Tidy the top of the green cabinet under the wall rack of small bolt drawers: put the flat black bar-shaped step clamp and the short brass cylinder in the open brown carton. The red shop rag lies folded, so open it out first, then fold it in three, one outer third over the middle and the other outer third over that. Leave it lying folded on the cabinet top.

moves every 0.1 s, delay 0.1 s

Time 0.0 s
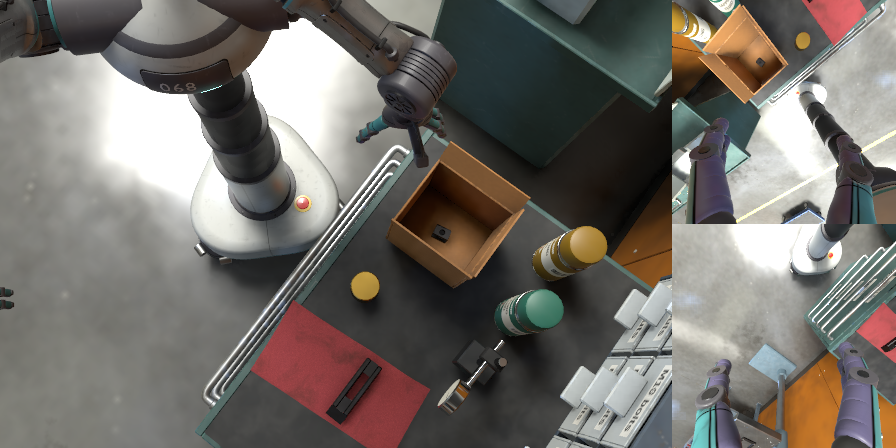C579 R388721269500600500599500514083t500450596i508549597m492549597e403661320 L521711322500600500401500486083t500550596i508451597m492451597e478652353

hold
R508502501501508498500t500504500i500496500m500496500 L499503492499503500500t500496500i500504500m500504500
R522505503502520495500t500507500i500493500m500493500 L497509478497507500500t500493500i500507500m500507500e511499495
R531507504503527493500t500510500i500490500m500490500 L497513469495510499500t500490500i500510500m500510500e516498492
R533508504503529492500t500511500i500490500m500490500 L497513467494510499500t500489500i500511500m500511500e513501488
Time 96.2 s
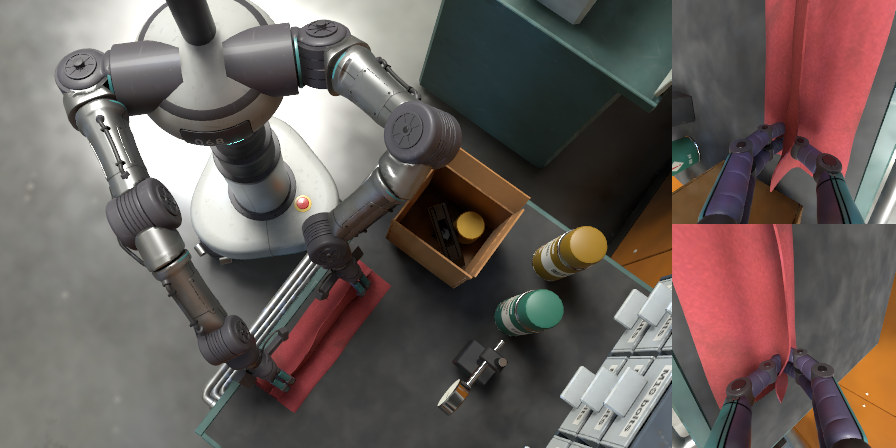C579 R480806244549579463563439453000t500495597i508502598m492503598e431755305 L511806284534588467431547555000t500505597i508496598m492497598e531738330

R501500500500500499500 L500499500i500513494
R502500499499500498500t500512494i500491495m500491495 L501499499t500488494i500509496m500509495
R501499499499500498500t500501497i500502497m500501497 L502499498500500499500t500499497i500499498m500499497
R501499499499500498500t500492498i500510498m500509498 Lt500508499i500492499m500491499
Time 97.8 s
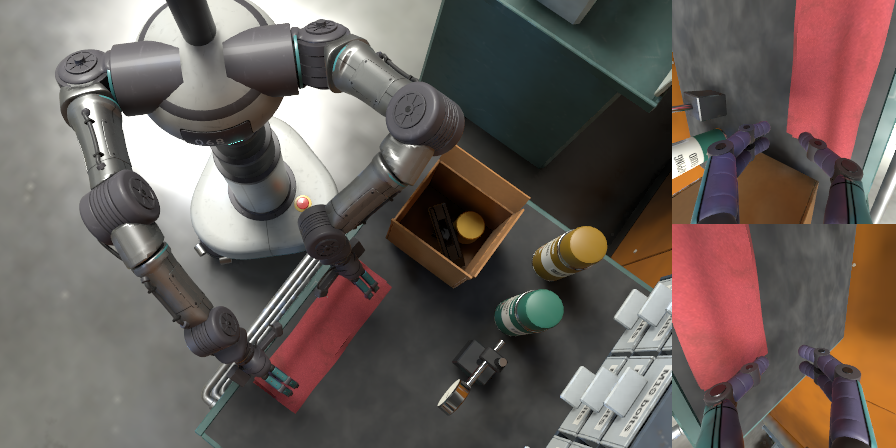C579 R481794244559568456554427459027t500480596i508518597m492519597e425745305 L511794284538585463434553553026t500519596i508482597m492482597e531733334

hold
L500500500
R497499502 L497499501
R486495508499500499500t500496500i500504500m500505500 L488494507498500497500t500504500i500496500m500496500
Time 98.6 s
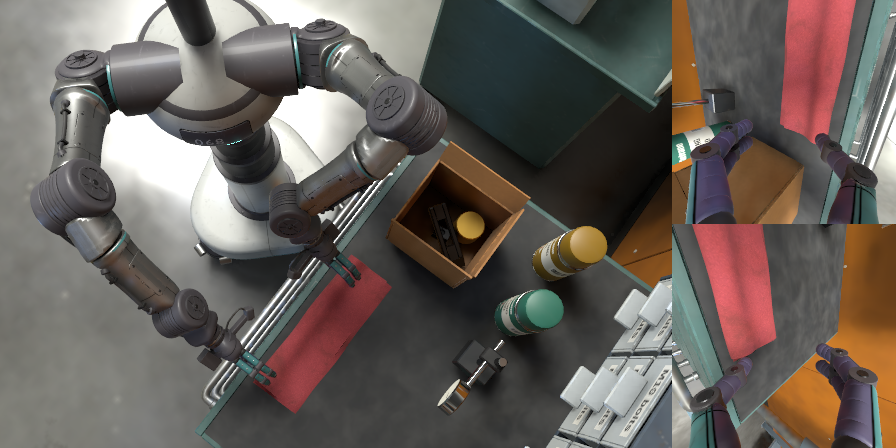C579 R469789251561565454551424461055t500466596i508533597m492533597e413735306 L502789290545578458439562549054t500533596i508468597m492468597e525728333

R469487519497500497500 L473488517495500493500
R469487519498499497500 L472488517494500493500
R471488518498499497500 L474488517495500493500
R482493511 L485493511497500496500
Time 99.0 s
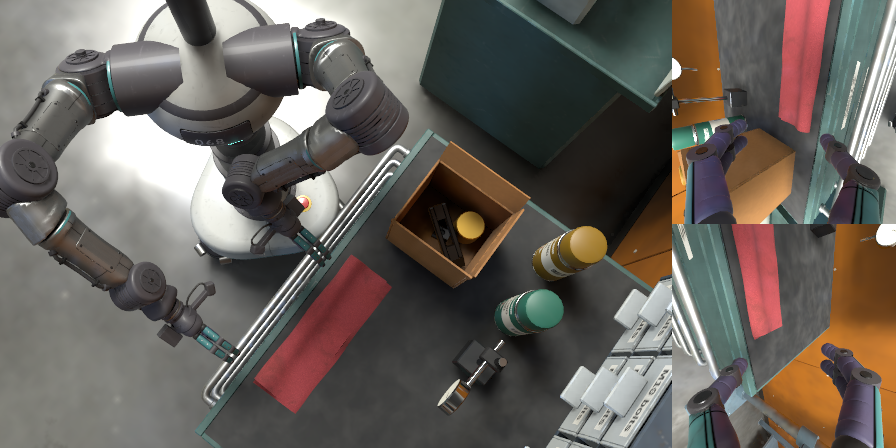C579 R455783259564560452548420464060t500464596i508535597m492535597e395728311 L490783297554569451446573543060t500536596i508465597m492465597e511721332

L496498503
hold
L500500500
hold
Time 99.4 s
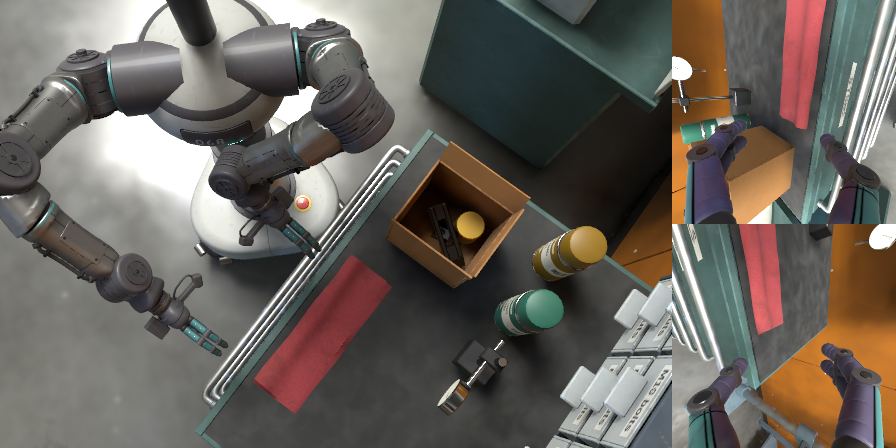C579 R453782261565559452547419465060t500464596i508535597m492535597e390727313 L487782299555567450448574542060t500536596i508465597m492465597e506720332

hold
hold
hold
hold
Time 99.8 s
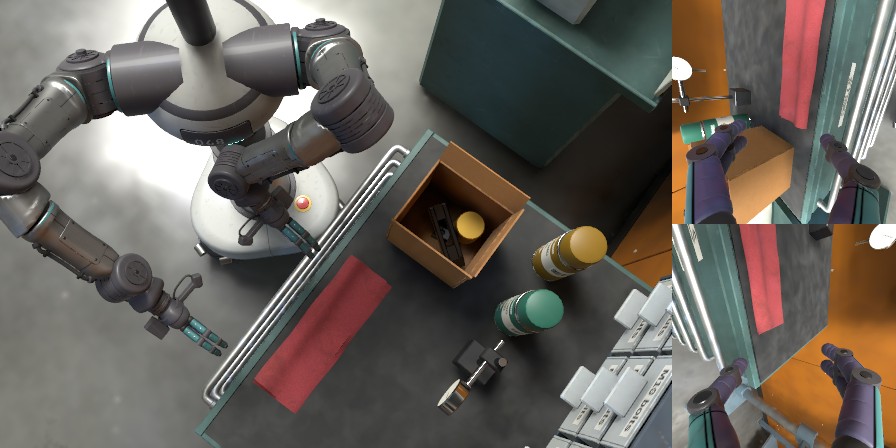C579 R453782261565559452547419465060t500464596i508535597m492535597e390727313 L487782299555567450448574542060t500536596i508465597m492465597e506720332

hold
hold
hold
hold
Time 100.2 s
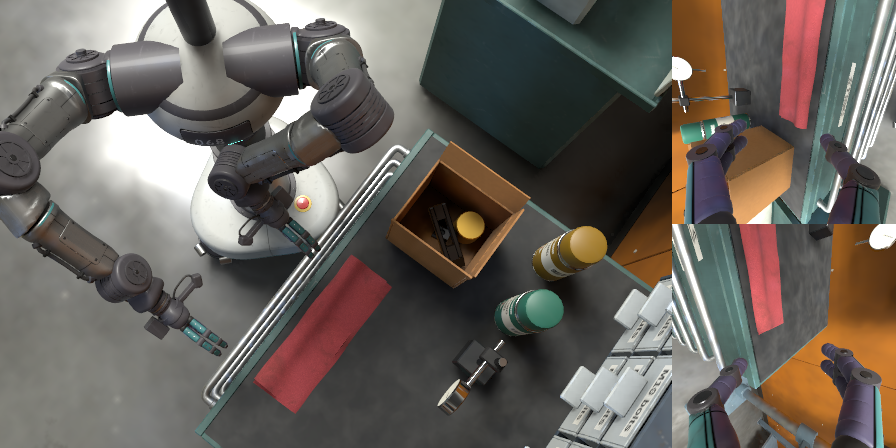C579 R453782261565559452547419465060t500464596i508535597m492535597e390727313 L487782299555567450448574542060t500536596i508465597m492465597e506720332

done
